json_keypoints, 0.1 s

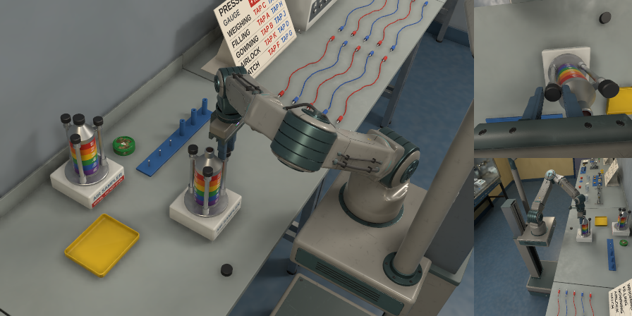R 441 93 237, 0 0 -100, -1 100 0, 30. Base. Camera -51 996 1249, 32 -63 -71, -85 -52 8
{"arm": {"points": [440.7, 93.0, 356.5, 440.8, 67.8, 236.6, 440.3, 117.4, 236.4]}, "base": [0.0, 0.0, 0.000]}

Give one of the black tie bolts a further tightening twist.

{"arm": {"points": [441.1, 92.3, 357.4, 441.6, 62.1, 237.5, 440.4, 121.7, 237.3]}}
